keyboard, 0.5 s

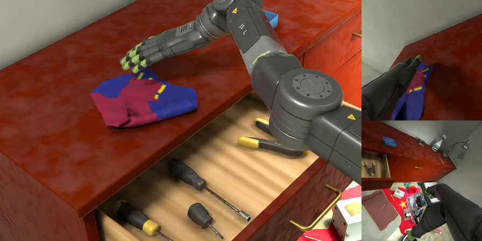R 552 469 767, 0 100 0, -4 0 100, 96, tips 15 -12 123, 21 106 124, 4 106 125, -13 107 122, -28 104 102. L -46 680 1017, -14 99 6, 98 15 -10, 29, tips 56 -104 74, 27 -143 97, 4 -153 102, -18 -145 97, -40 -123 85. Camera 1466, -3 62 78, 100 5 0

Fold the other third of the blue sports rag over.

R> w1 L> a15 f44 s11 i2 q3
